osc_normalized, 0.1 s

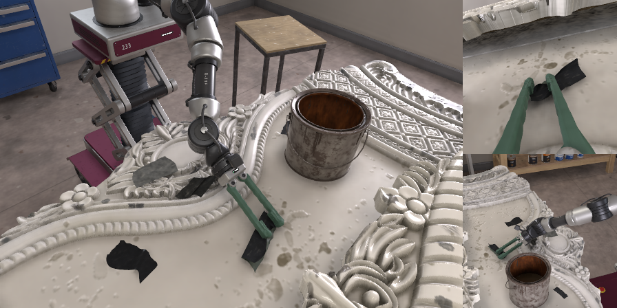R 900 -144 739, 87 3 -49, 3 -100 0, 27. Camera 1153 -535 1370, -52 52 -67, 69 73 3

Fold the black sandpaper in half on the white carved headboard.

[-0.011, -0.017, 0.062, -0.005, -0.003, -0.002, 0.35]
